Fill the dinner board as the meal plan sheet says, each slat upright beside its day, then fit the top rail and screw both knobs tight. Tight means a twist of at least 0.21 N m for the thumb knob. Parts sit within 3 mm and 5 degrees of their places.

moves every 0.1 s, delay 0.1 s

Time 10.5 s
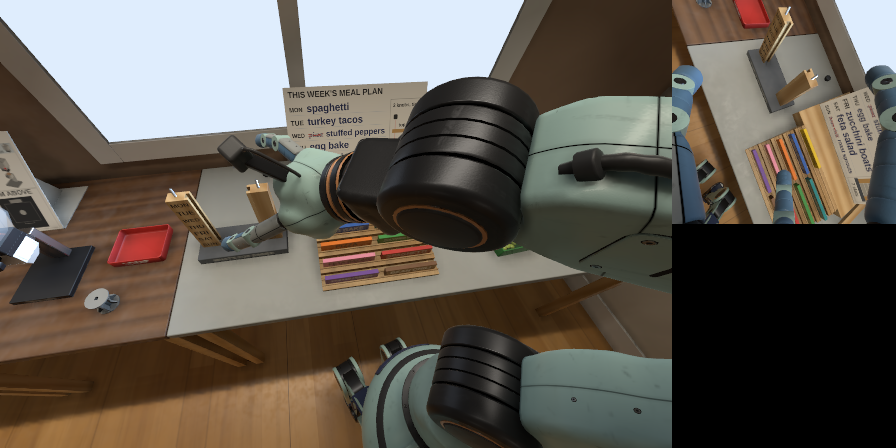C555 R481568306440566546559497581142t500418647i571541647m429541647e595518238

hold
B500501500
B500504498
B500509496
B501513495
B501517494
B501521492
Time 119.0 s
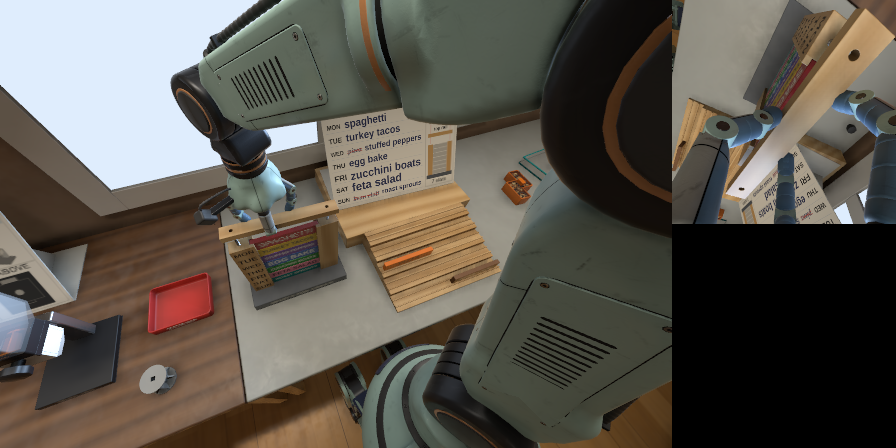C555 R469601320501600500465500594059t500490647i541530646m457527647e534507273

hold
hold
R500501499502498500500
R500502499504497500500
R500504499503498500500
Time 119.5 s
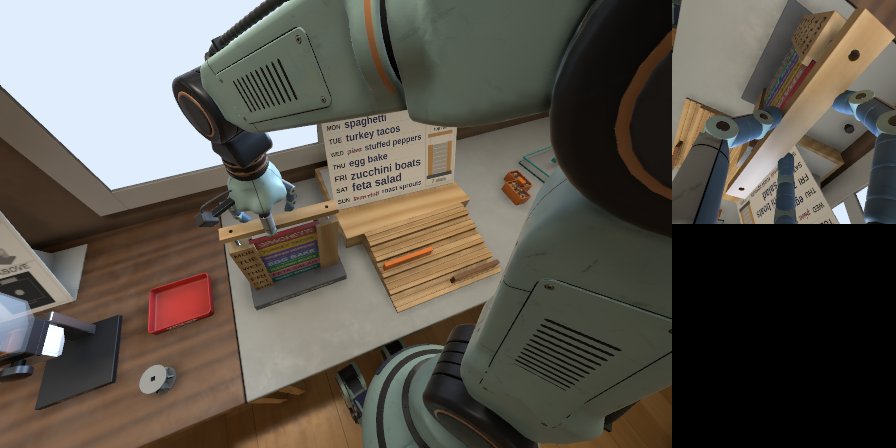C555 R469602320500600503463498593059t500490647i541530646m457527647e535507272

R501505500
R500507500
R500507500
R500504500
hold
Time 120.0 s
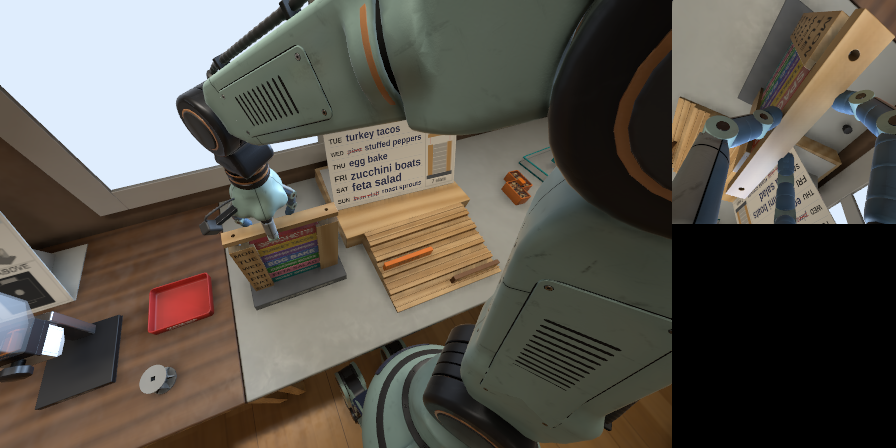C555 R469605320500600504462497593059t500490647i541530646m457527647e534507272

R500500500
hold
R500501500
R500505500
R500509500
R500511500
R500510500
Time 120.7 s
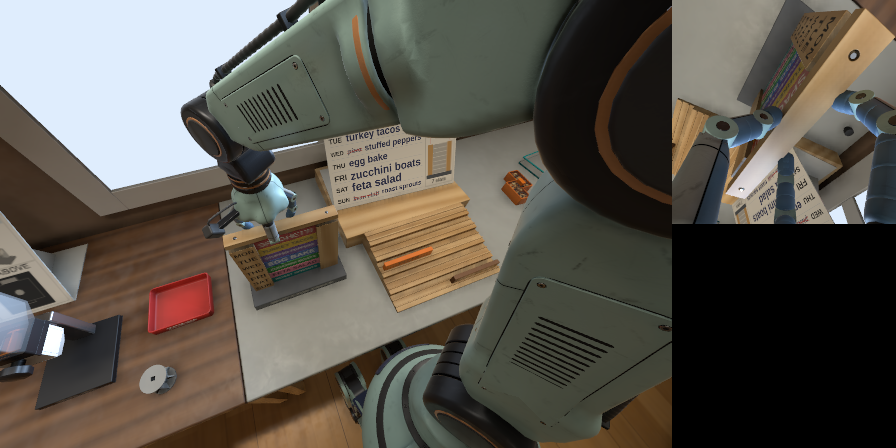C555 R470608320500600503462497593059t500490647i541530646m457527647e533507273

R500506500
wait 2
R500500500t500508496i500496500m500496500
Rt500503499i500498500m500498500
Rt500499500i501500500m499500500
Rt500497500i503501500m497501500
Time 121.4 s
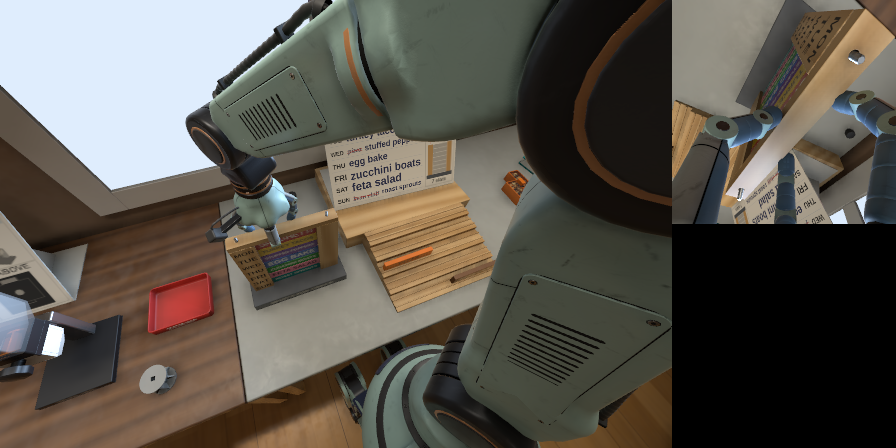C555 R469610320500600504462497593061t500488647i542531646m457528647e533508274

Rt500495500i505502500m495502500
Rt500474499i517506500m483507500
Rt500459500i526510500m475512499
Rt500455500i523508500m482509500
Rt500470499m489506499
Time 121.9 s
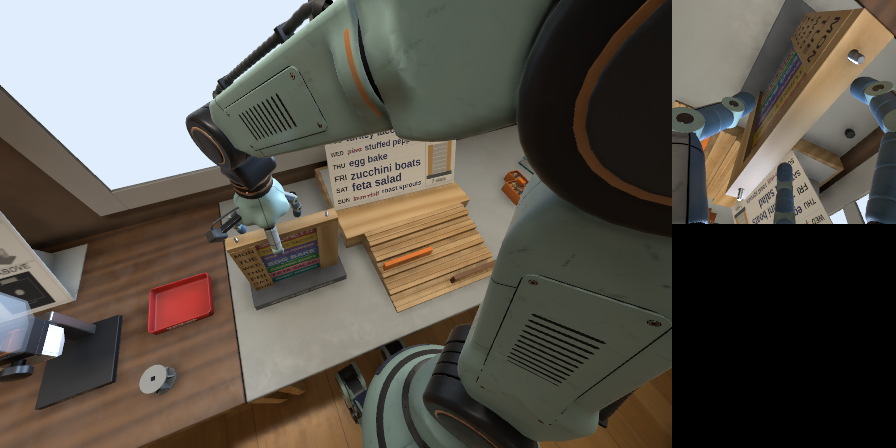C555 R469610320500600504462497593130t500441648i570541647m432540647e533508274

Ri502500500m497501500
Ri496497500m501498500
Ri494496500m505496500
Ri493495500m507496500
Ri493496499m507496499
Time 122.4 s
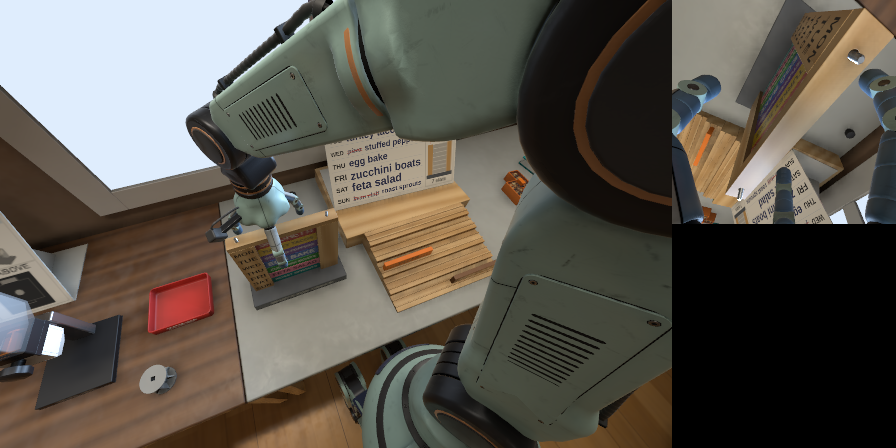C555 R469610320500600504462497593126t500433647i563536647m437536647e533508274

Ri494496499m506497499
hold
Ri499499500m502499500
hold
R500499500
R500491500
R500482500
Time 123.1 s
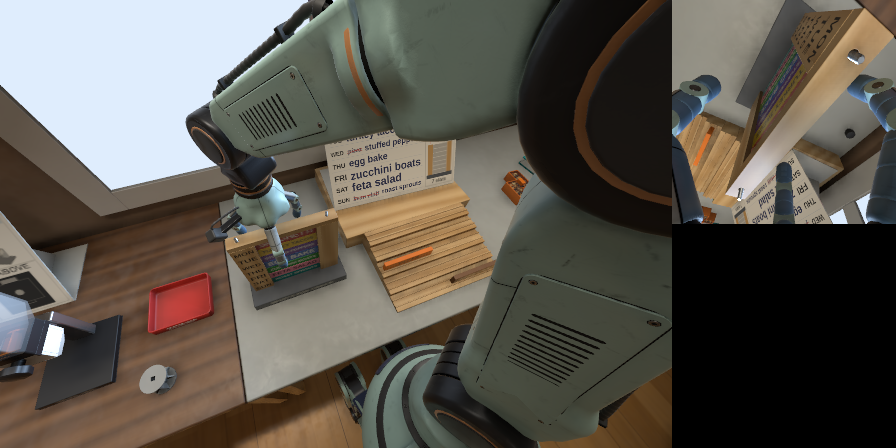C555 R470609320500600503462497593118t500433647i558534646m442534647e533507273

R500474500
R500470500
R500473500
R500482500500500499500
R500491500
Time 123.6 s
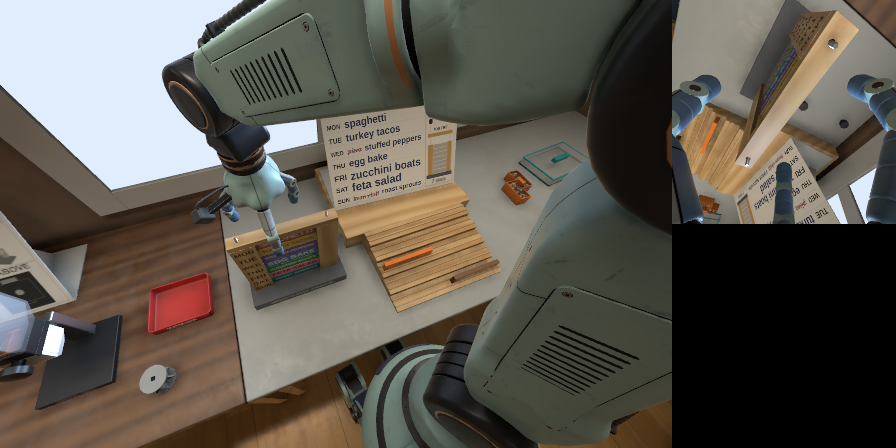C555 R469595320500600504462497593118t500433647i558533646m442534647e537506270

R500497500
hold
hold
R501500503500496500500t500505500i494497500m505497500
R501500507500492500500t500511500i489494500m510494500
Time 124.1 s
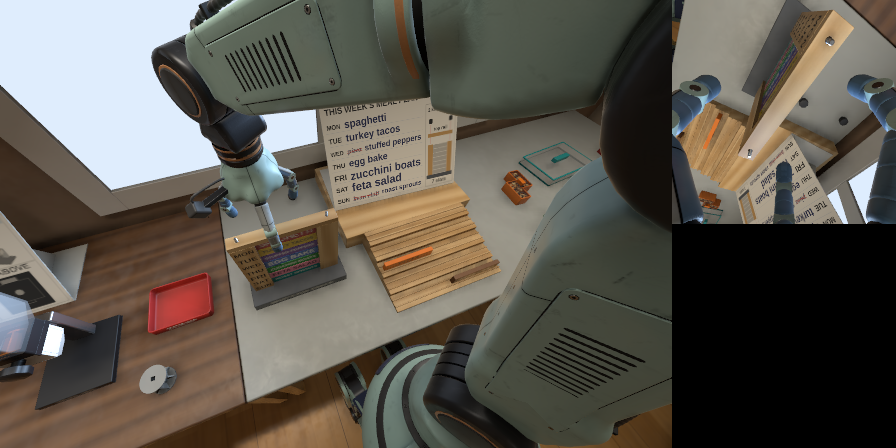C555 R470594320501600504460497592116t500434647i557533646m443533647e537506270

R502501511500488500500t500510500i489494500m510494500
R503501513500484500500t500507500i489494500m510494500
R504501514500482499500t500504500i489494500m510494500
R504500515500482499500t500505500i489494500m510494500
R504500515500482500500t500507500i490494500m510494500
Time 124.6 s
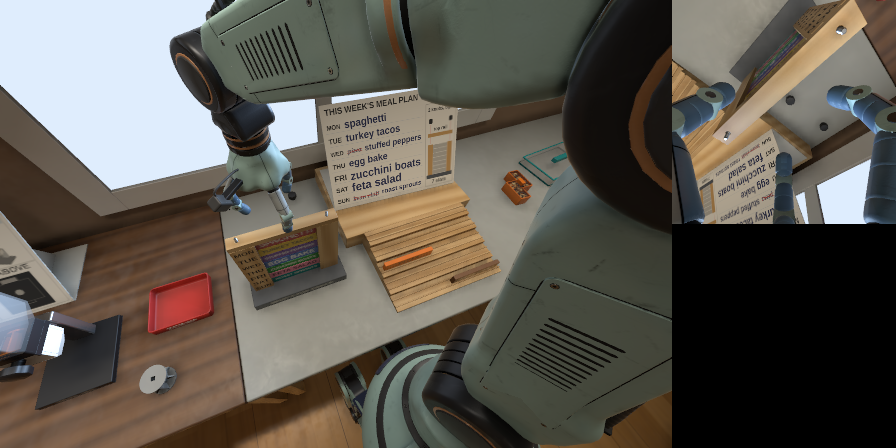C555 R471594327500600503435498576082t500446647i540523646m459523647e535507272

R504501514500482500500t500508500i496497500m505497500
R504501514500481499500t500511500i496497500m505498500
R503501515500482499500t500504500i499499500m501500500
R503501515500482500500t500504499i492495498m508495498
R504500515500482500500t500505500i499499500m502498500
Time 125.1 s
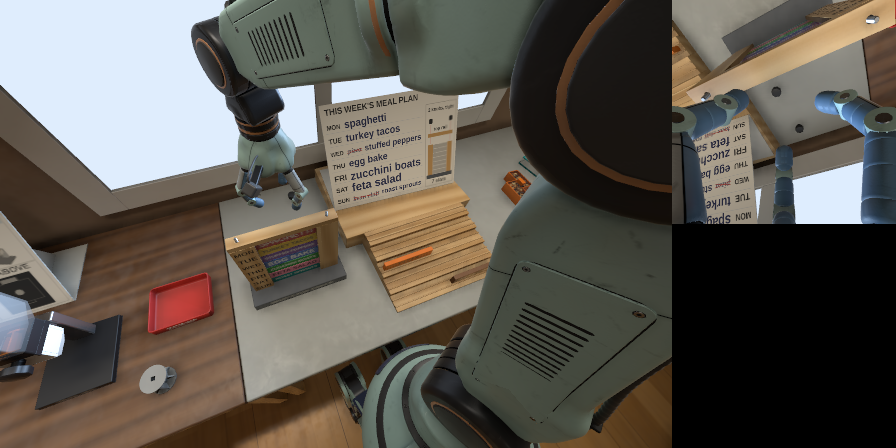C555 R473595335499600502413498550063t500457646i532518646m467519646e533508275

R504500514500482499500
R504501515500482499500t500502500i498500500m502499500
R503501515500481500500t500501500i501501500m499501500
R504501515500481500500m499501500
R504500515500482499500
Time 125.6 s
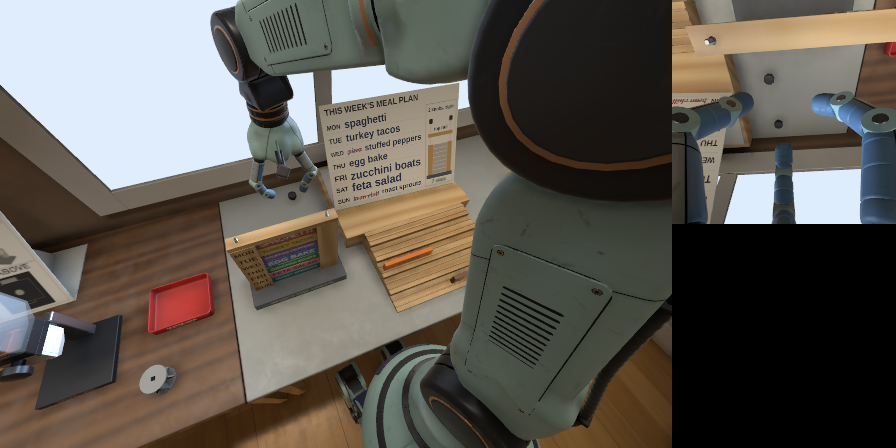C555 R475595343499600501401499517058t500462646i532518646m468518646e531509279

R504500515500482499500
R503501514500482500500
R503501514500482500500
R504502515500482500500
R504506515500482500500
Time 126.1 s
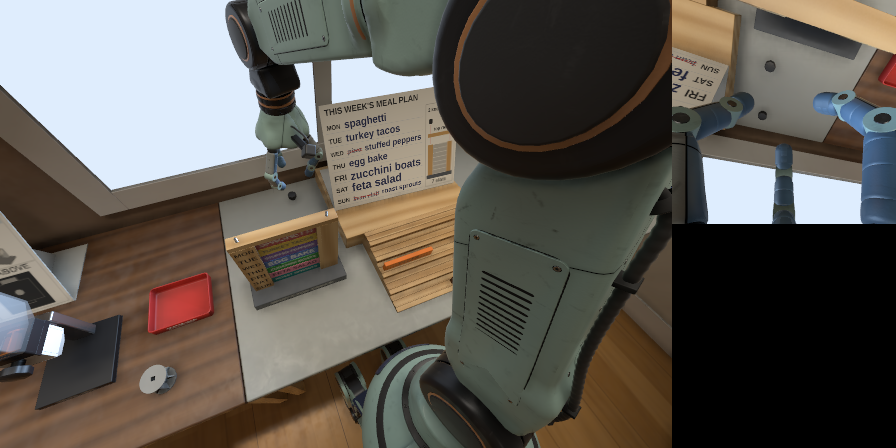C555 R477596351499600500402499482059t500462646i532519646m467519646e529511284

R503520514500483499500
R503534513500484499500
R502545510500488500500
R502551508501491500500
R501553506501493500500
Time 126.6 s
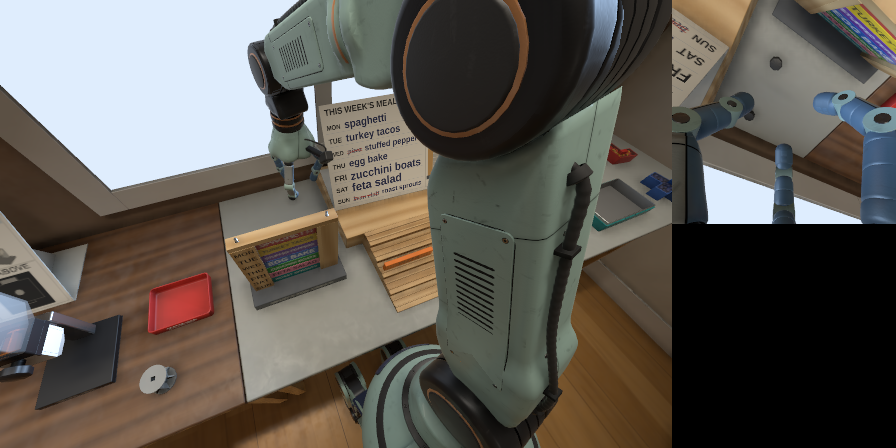C555 R479615357500600499410500457059t500462646i532519646m467519646e524516293

R501552505501493500500
R501553505500493500500
R502553506500493500500
R502551506501494500500
R501547505501494500500
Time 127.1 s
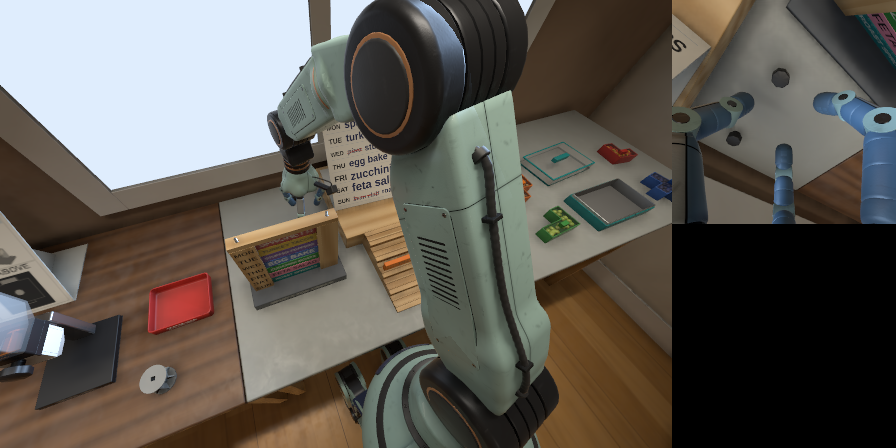C555 R479643360500600499416500446059t500462646i532519646m467519646e517526305

R501536503501495500500
R501523502
R500512501500499500500
R500504500
hold
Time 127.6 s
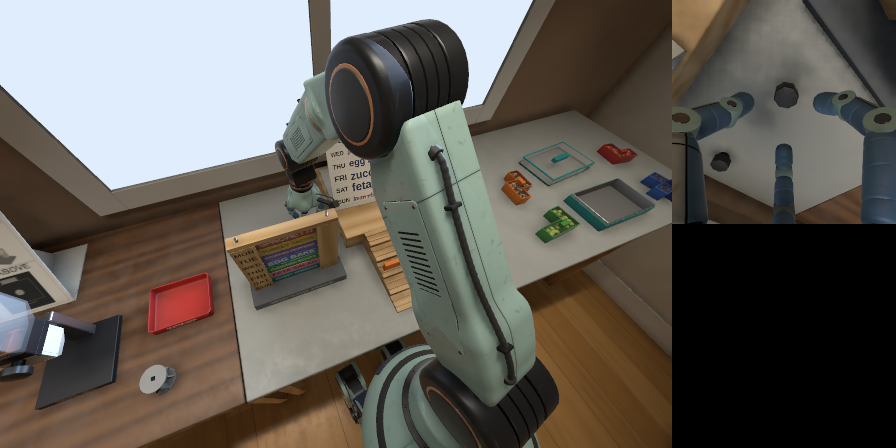C555 R480655361500600499419500442059t500462647i532519646m467519646e514531310

hold
hold
hold
R499509498
R499517497
R499521497
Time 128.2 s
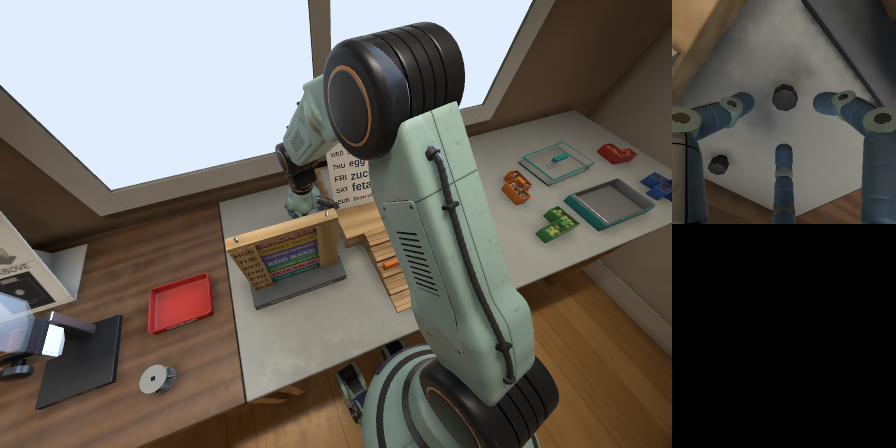C555 R479658361500600500419500442059t500462647i532519646m467519646e513533311

R500521499
R500519500
R500515500
R500508500
hold
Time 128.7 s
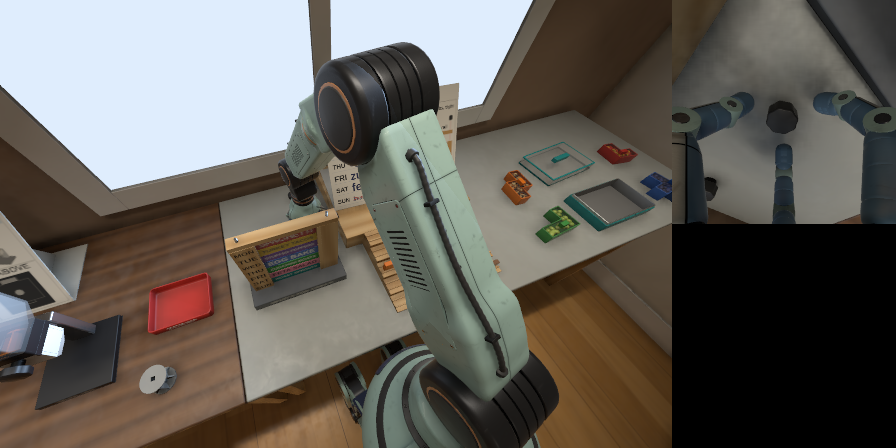C555 R479667360500600500419500442059t500462646i532519646m467519646e510538315

hold
R500500500
Rt500506500i495497500m505497500
Rt500512500i490494500m510494500
Rt500512500i490494500m510494500
Rt500512500i490494500m510494500
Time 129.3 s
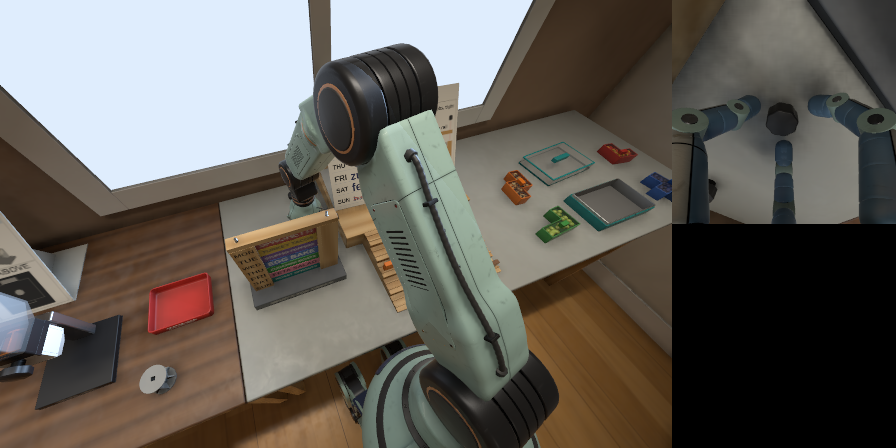C555 R479667360500600500419500442037t500474647i523513646m476513647e510538315

Rt500512500i490494500m510494500
Rt500501499i498499499m502499499
Rt500506497i492495496m509495496
Rt500512494i485491492m516491492
Rt500516493i481489490m520489489
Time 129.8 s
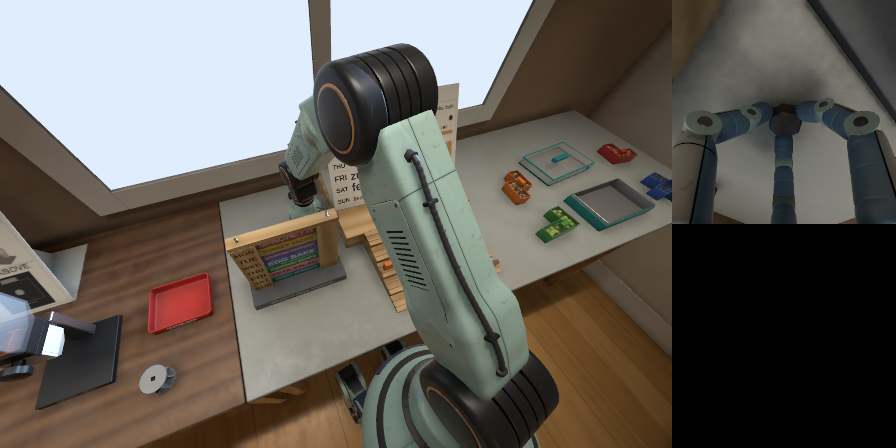C555 R479667360500600500419500442023t500481645i518510645m483510646e510538315

Ri481490490
Rm518490490
hold
Rt500513494
R500498500
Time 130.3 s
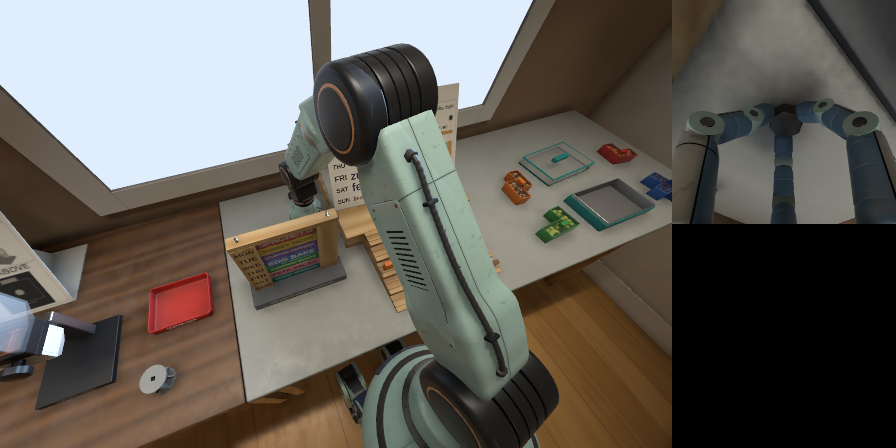C555 R479667360500600500419500442022t500482645i518510645m483509645e510538315

R500489500
R499478499500499500500
R497466495500496500500
R494457491500492500500
R492453487500488500500
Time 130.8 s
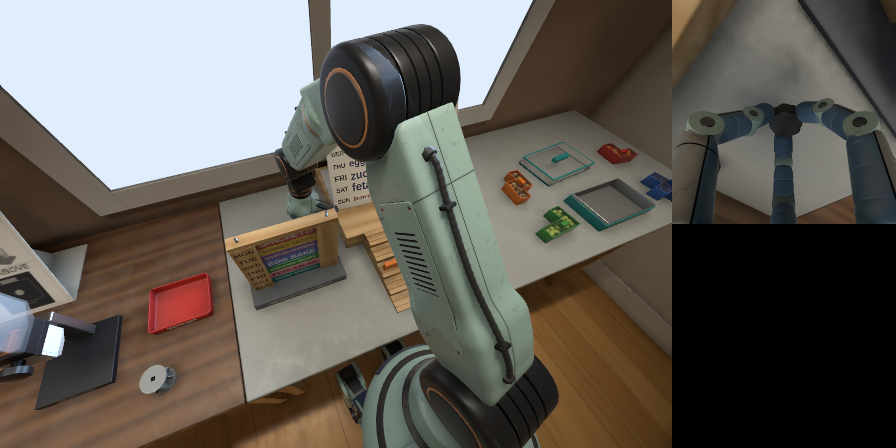C555 R478653358500600500422500437022t500482645i518510645m483509645e514530308

R490452483500485500500m519492490
R488452481500483500500
R488453482499483500500
R488452482499483499500
R488452482500484499500
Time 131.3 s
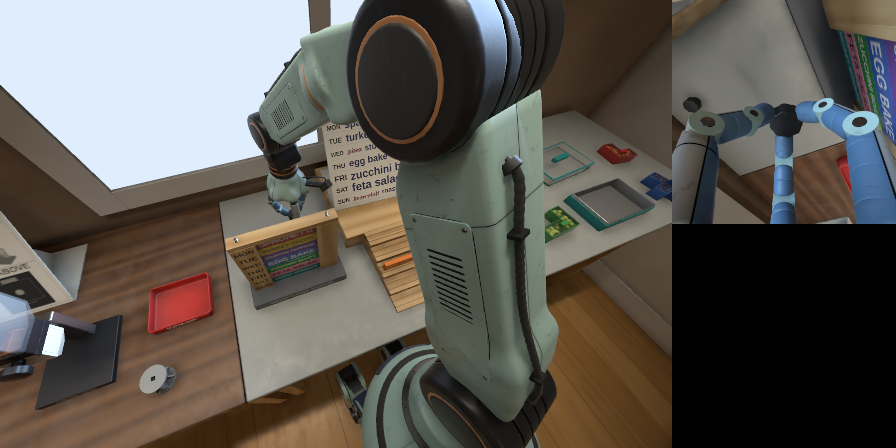C555 R472627349500600500445500416022t500482645i518510645m483510645e520518293

R487452482500483500500
R488454482499483500500
R488457482499483500500
R488461482499483500500
R487467481499482500500
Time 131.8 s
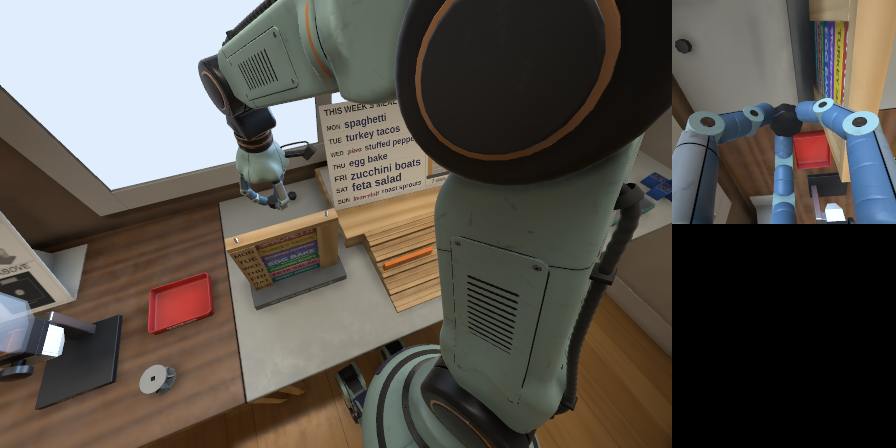C555 R465603339500600500474500403022t500482645i518510645m483510645e525512283

R487474481499482500500
R488484483500482500500
R489491484500482500500
R489496484500481500500
R489499484500482500500
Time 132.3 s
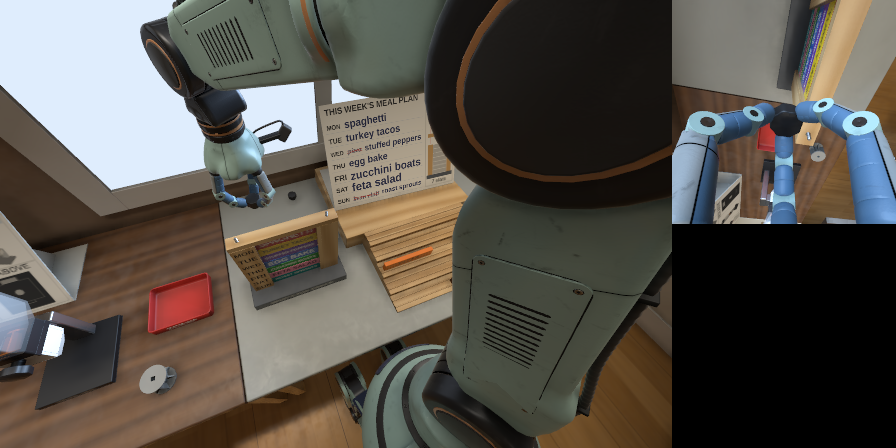C555 R458594328500600501513501401022t500482645i518510645m483510645e526510279

R490501484499482500500
R490502484499482500500
R489503484500482500500
R489502484500482500500
R490502484500483500500
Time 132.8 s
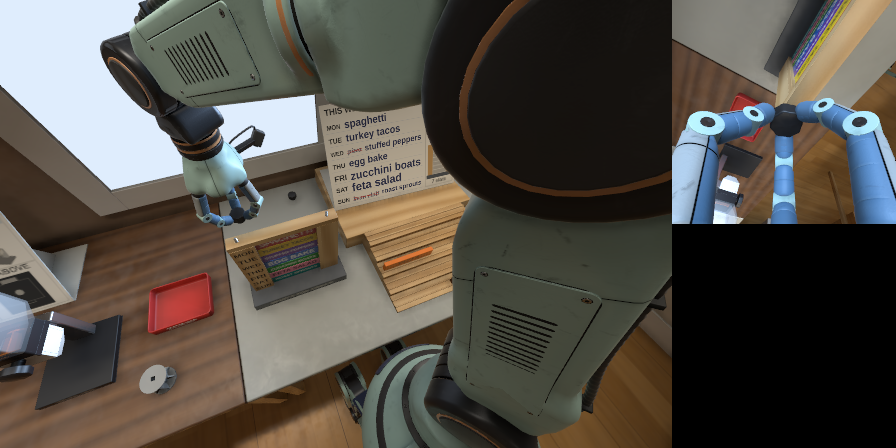C555 R453595320500600500542500409022t500482645i518510645m483510645e525510277

R491503486500485500500
R494508491499490500500
R497512496499495500500
R499509499i480490489m519492490
hold
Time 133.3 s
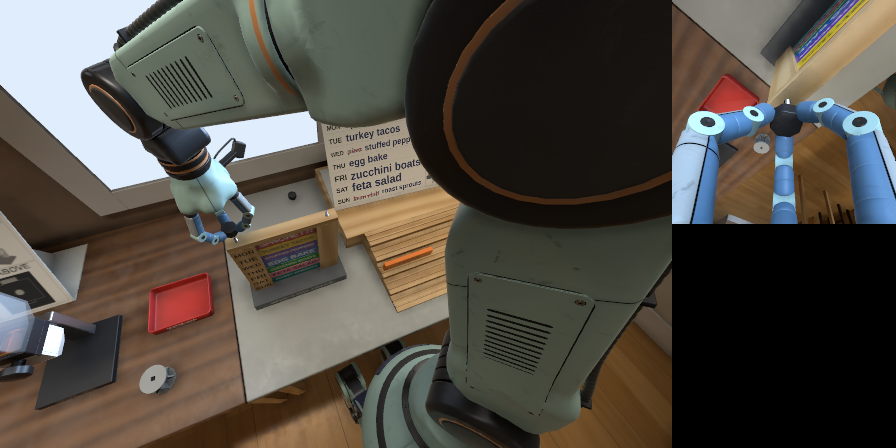C555 R451599316500600500556499417022t500482645i518510645m483510645e523511277

hold
hold
R502504500
R503507500
R502506499
R500504498
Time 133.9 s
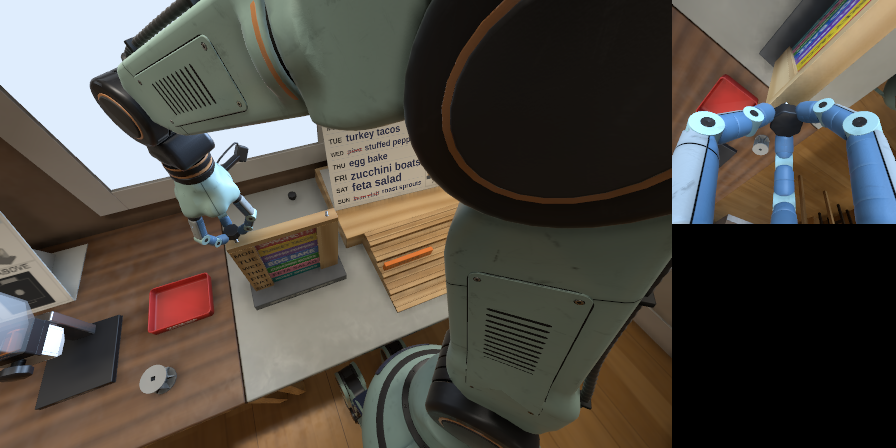C555 R451601316500600499556499417022t500482645i518510645m483510645e523511277

R499503498
R498503498
R499503499
R500503500
hold
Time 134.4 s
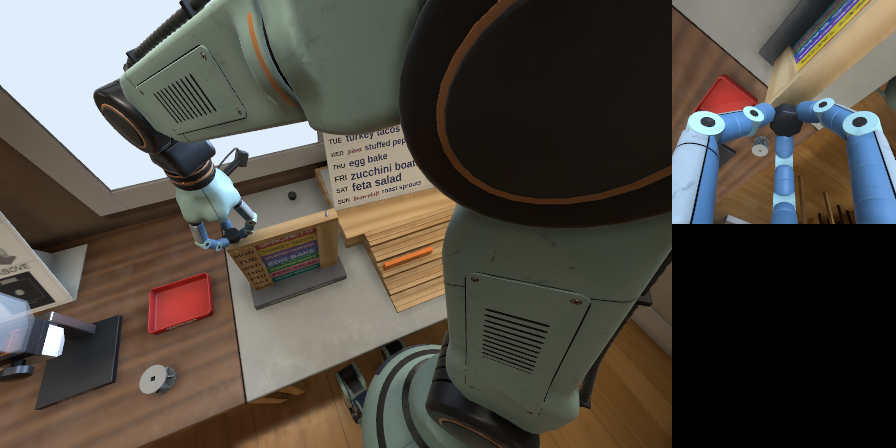C555 R451603315500600500556499417022t500482645i518510645m483510645e523511277

R500501500
hold
hold
R500502500
R500503500501504500500
R501502501500522500500
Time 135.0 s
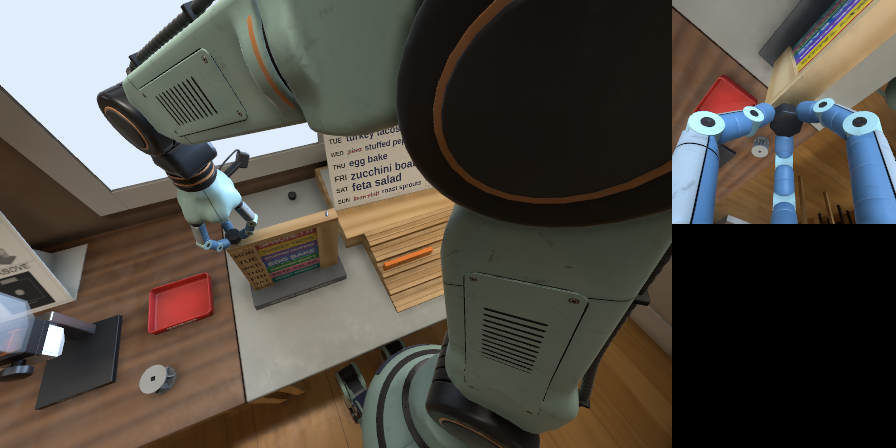C555 R451604316500600500556500417022t500482645i518510645m483510645e523511277

R502501501500542501500
R502501501500551500500
R502501501500553500500
R503501500499553500500
R503501500499552500500
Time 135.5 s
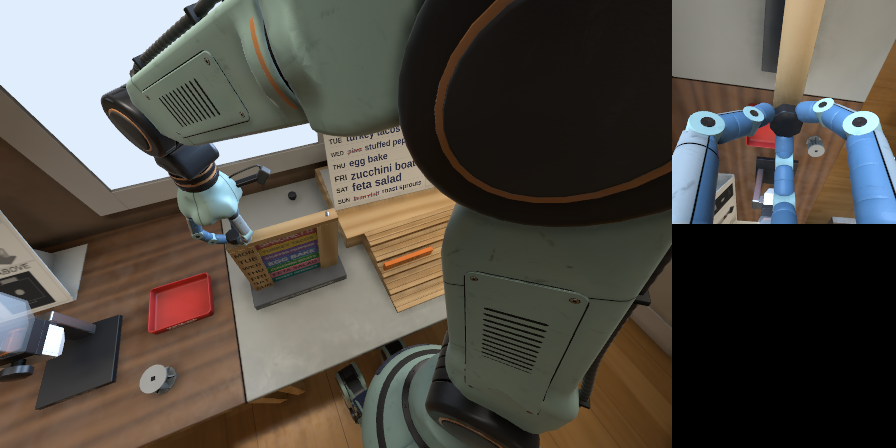C555 R452604316500600500478500402022t500482645i518510645m483510645e523511277

R503501500500553500500
R503501499500553500500
R503501499500553500500
R503501499499553500500
R503501498499553500500
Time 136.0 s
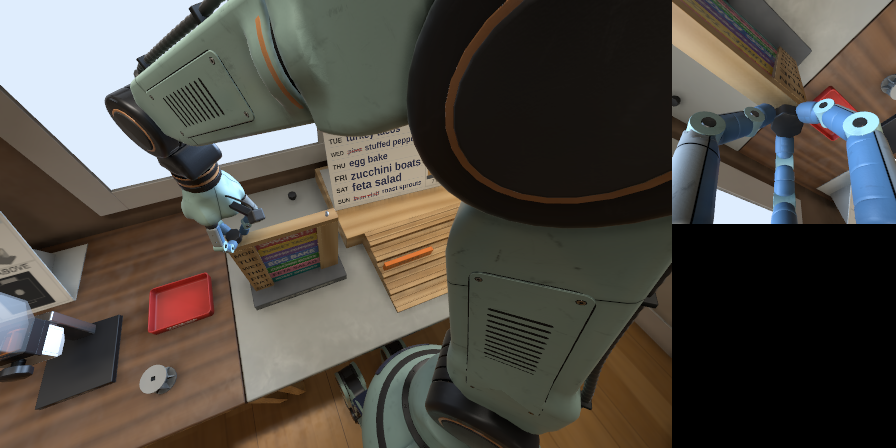C555 R452604316500600500406500465022t500483645i518511645m483511646e524510277

R503501498500553500500
R502501498500553500500
R502501497499553500500
R501501497499553500500
R501501497499552500500
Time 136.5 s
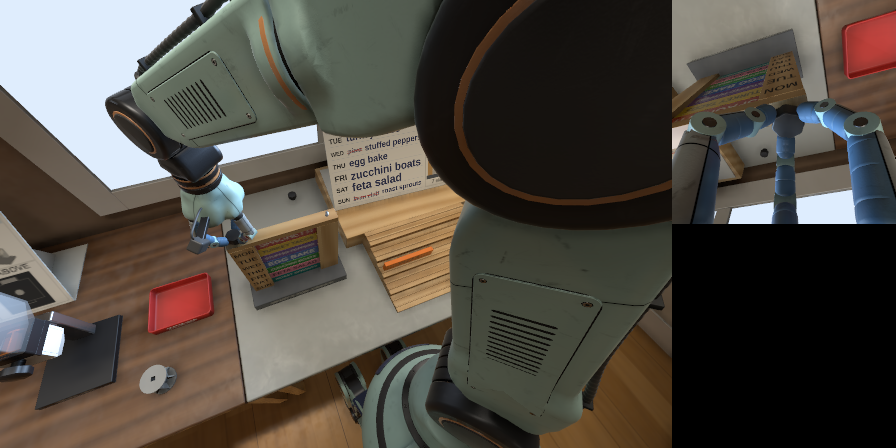C555 R452604315500600500420500560022t500484645i518511646m484512646e524510276

R501501498500552500500t501510495i479489489
R500501498500554500500
R500501498499554500500
R500501498499553500500
R500501498499554500500
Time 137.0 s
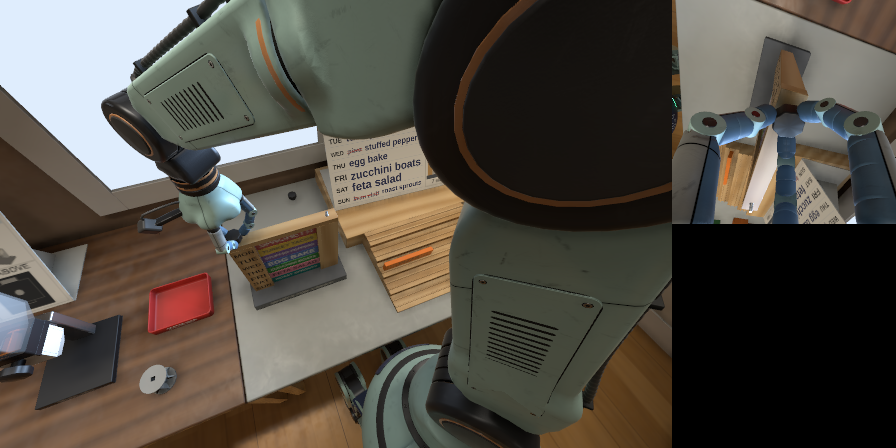C555 R452604314500600500506500600022t500484645i519511646m484512645e524510276

R500501499499552500500
R500501499500552500500t501510495i477491488
R499501499500554500500
R499501500499553500500
R500501500499553500500
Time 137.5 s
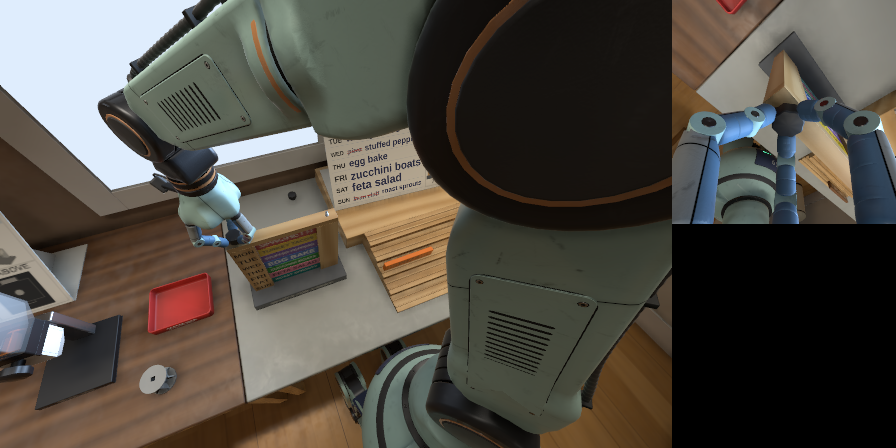C555 R451604315500600500591500540022t500483645i519510646m485511645e523511277

R500501500499553500500t501511495i477492488m517490491
R500501500500550500500
R500501500500531500500t501511495
R500501499500511500500t501512494
Rt501511495
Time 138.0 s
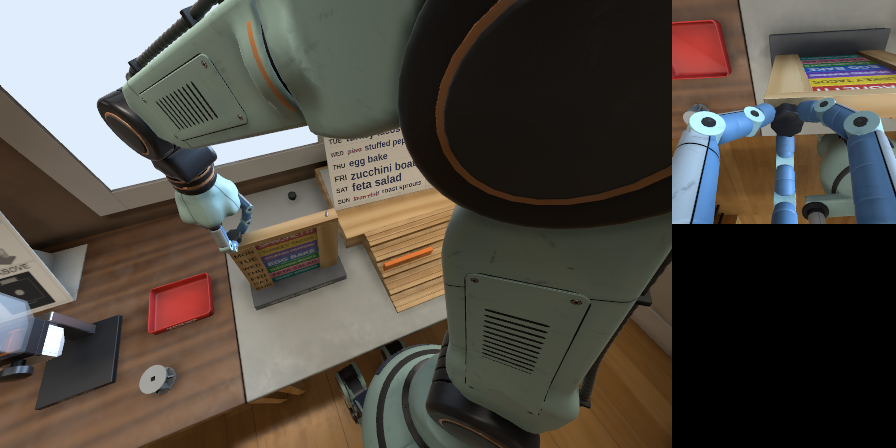C555 R451604315500600500597500475022t500483645i519510646m484510645e523511277

Rt501511495
Rt501509496i483493492m513493494
Rt500503499i494498498m505498498
Rt500499500i501501500m499500500
Rt500497500i502502500m497502500
Rt500495500i503502500m496502500
hold
Ri502501500
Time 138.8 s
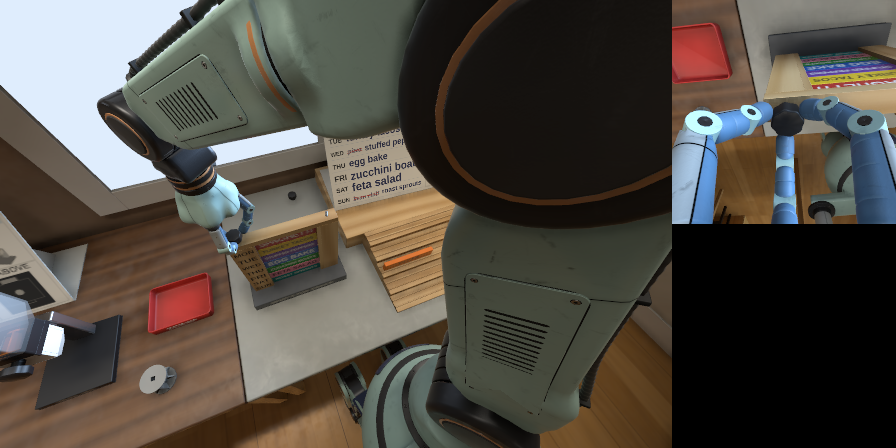C555 R451604315500600500597500474032t500477646i522512646m480512646e523511277

Rt500497500i500501500m498501500
R501500501500496500500m498501500
R501500500500478500500t500497501i500500501m497501501
R500500500500459500500
R500500500500451500500
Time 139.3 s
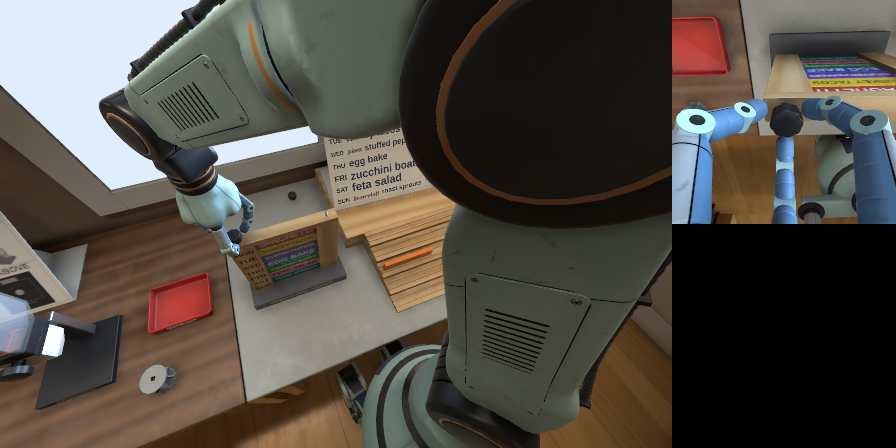C555 R451604315500600500600500497037t500474646i523513647m478514646e523511277

R501500500500449500500
R501500500500448500500
R501500500501448500500i500501500
R500500500501449500500
R500499500500449499500
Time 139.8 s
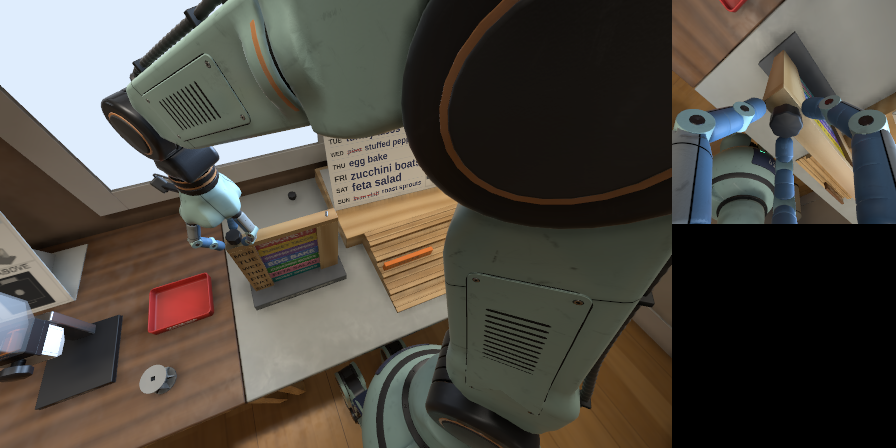C555 R451604315500600500551500586038t500473647i523514647m477514647e523511277

R501499500500448499500
R501500500500448500500
R501500500500449500500
R500500501500449500500
R500500501500448500500
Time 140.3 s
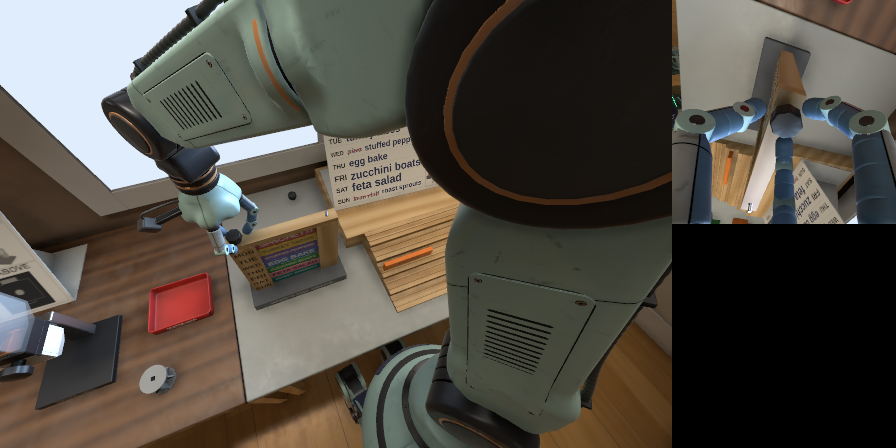C555 R452604315500600500467500594038t500473647i523514647m477514647e523511277

R500500500501448500500
R501500499501448500500
R501500500500448499500
R500500500500448499500
R499500500500448500500
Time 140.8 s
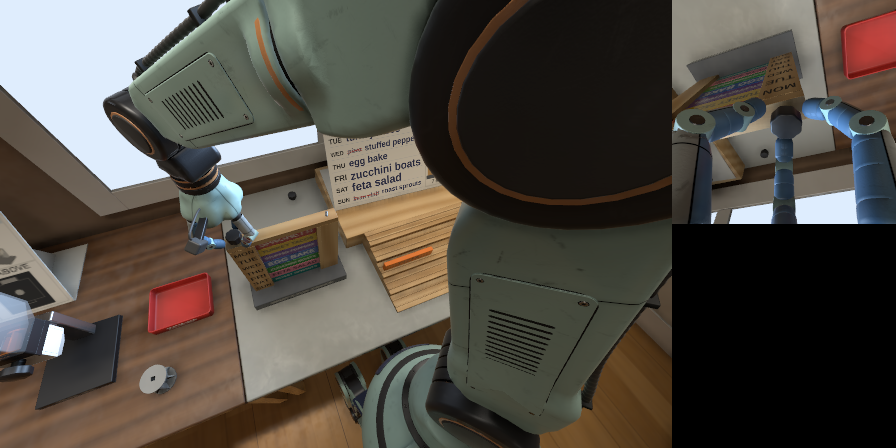C555 R452604315500600500403500525038t500473647i523514647m477514647e523511277

R500500500500449500500
R500500500501449500500
R500500500501448500500
R500500500500449500500
R500500500500448499500
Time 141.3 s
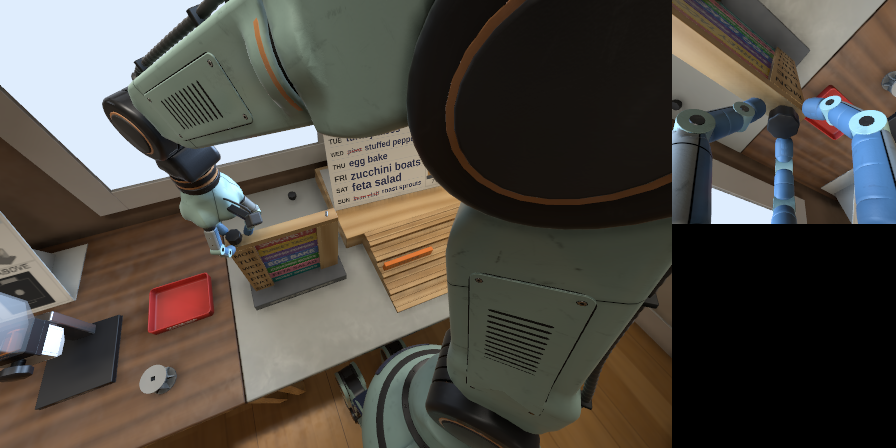C555 R452604315500600500431499427038t500473647i523514647m477514647e524511277

R500500500501448499500
R500500500501448500500
R500500500500448500500
R500500500500448500500
R500500500500448500500
